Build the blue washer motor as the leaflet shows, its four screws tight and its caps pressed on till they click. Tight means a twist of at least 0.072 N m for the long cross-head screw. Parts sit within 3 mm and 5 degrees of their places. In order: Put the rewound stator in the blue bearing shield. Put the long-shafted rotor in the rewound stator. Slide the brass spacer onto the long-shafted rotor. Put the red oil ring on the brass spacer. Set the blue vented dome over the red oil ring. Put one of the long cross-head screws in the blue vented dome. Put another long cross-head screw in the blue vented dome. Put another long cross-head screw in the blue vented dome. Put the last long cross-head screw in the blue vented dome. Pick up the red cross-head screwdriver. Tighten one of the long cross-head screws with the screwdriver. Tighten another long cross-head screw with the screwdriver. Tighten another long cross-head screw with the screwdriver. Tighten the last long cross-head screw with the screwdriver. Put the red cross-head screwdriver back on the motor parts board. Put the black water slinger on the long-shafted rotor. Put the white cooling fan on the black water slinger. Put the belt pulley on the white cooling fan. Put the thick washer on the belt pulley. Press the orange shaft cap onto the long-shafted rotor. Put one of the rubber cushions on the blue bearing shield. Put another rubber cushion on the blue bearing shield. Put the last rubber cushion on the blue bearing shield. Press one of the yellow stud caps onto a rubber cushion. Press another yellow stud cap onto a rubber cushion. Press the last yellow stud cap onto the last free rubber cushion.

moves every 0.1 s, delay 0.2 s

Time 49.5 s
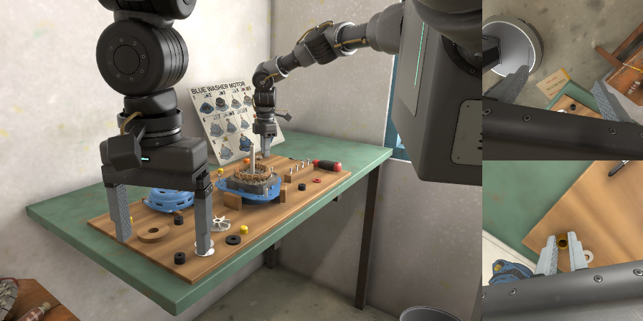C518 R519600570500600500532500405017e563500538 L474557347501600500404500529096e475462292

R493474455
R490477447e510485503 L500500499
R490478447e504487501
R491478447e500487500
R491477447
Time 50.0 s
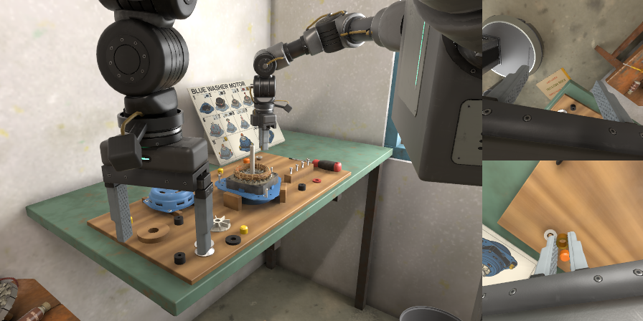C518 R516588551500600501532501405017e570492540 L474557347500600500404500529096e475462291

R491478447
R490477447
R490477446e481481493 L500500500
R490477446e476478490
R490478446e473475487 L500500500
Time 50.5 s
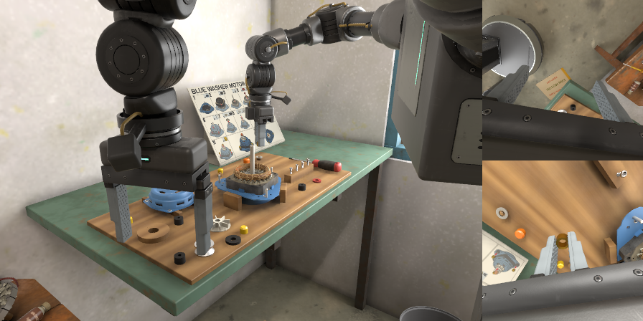C518 R512577525500600501532501405017e565485538 L474557347500600500404500529096e475462291

R490478446e470477484
R490477447e470476482
R490477447e469474479
R490478447e467474475
R491480449e469476474
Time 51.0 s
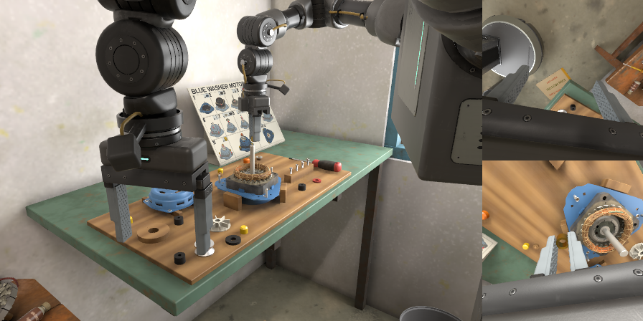C518 R507565498500600500532500405017e550473530 L474557347500600500404500529096e475462292

R493489463
R496497480
R498502493
R500503499
hold
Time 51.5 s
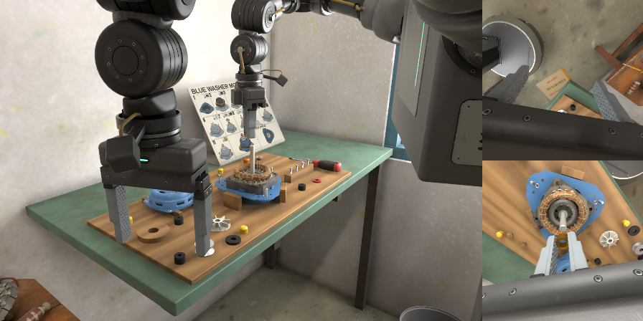C518 R503559479500600500532500405017e540467521 L474557347501600500404500529096e475462292

hold
hold
R503503501 L500500499
R505507503
R506509503
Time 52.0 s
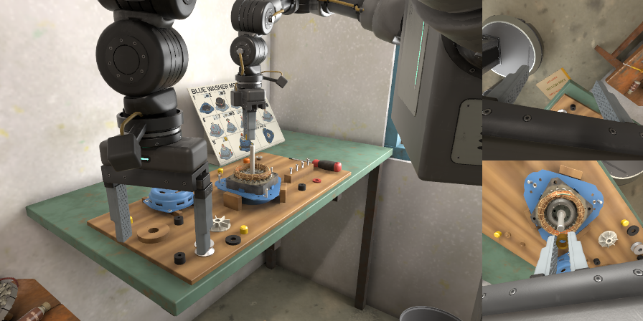C518 R503560479500600500532500405017e540467522 L474557347500600500404500529096e475462291

R505509502
R503508500
R502507500 L500500500
R501505500
R500503500
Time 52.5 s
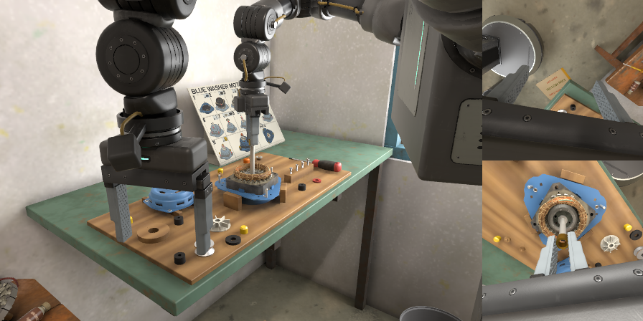C518 R505564480500600500532500405017e541470523 L474557347500600500404500529096e475462291

hold
R500500500
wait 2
R500505500
R500511500
R501519500
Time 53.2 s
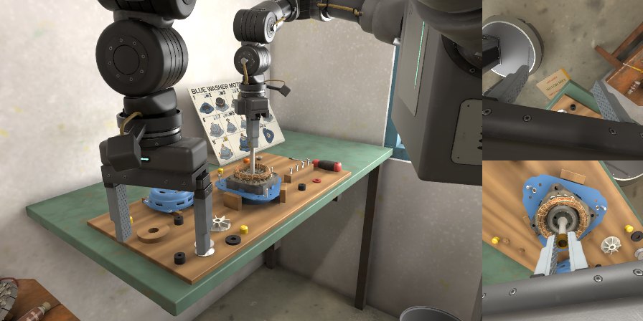C518 R505566480500600500532500405017e540471523 L474557347500600500404500529096e475462292

R500524500
R500527500
R500528500
R501526500e495515499
R500522500
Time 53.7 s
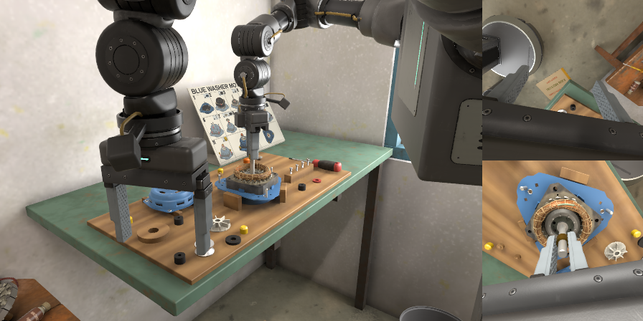C518 R505576480500600500532500405017e538480523 L474557347500600500404500529096e475462292

R500514500
R501508500
hold
R500500500
hold
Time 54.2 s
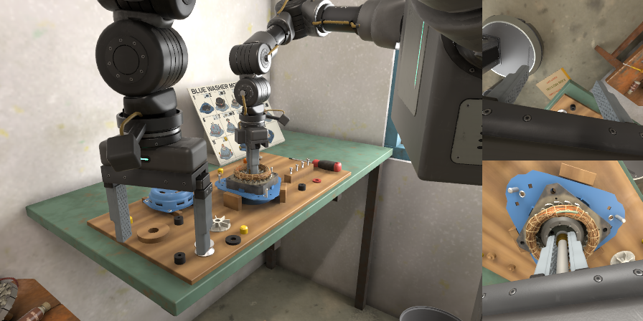C518 R505585480500600500532500405017e536484522 L474557347500600500404500529096e475462292

R500500500
hold
R500500500500500500514
R500500500500500500509
hold
hold
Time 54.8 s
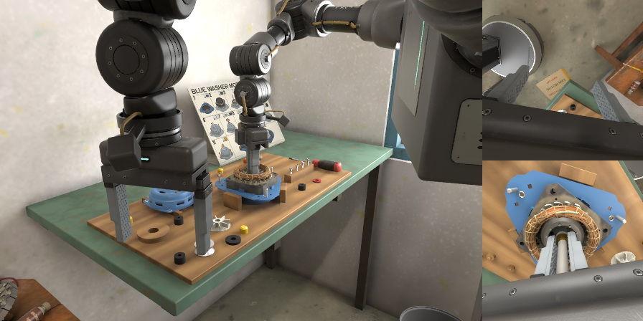C518 R505585480500600500532500405030e536484522 L474557347500600500404500529096e475462292

hold
hold
R500495500
R500487500
R500476500
R501465500
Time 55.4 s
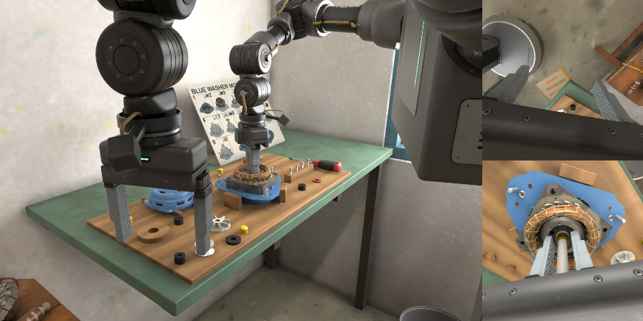C518 R505583480500600500532500405026e537483523 L474557347500600500404500529096e475462292

R501457500e510470502
R502456501e511468501
R511468506500500500518
R526488514
R537509521
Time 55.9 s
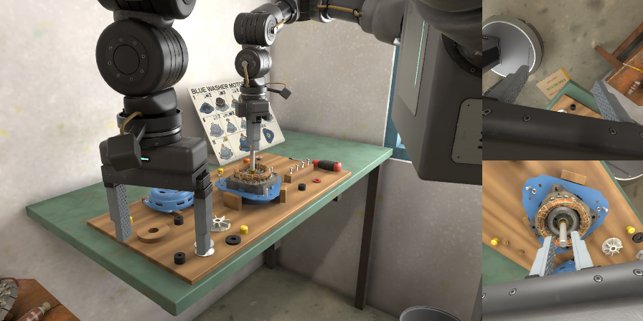C518 R508563482499600500532500405026e542470524 L474557347501600500404500529096e475462292

R541523523
R542529523
R540530522
R540531521
R540530521
